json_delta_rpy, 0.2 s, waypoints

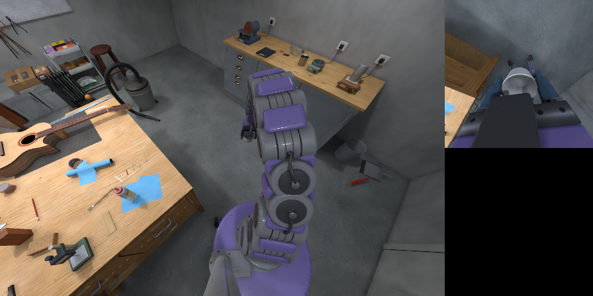R 546 -49 1156, 1 -1 -100, -8 -100 1, 67. Base. Head -4 58. Camera 44 140 1852, 53 -4 -85, -7 -100 0

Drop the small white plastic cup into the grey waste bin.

{"arm": {"position": {"x": 0.0, "y": -0.1, "z": 0.0}, "rotation": {"roll": 0.0, "pitch": 0.1, "yaw": 0.1}, "grip": 0.69}, "base": {"forward": 35.6, "left": -53.0, "turn_left": -2.7}, "head": {"pan": -0.3, "tilt": -0.1}}
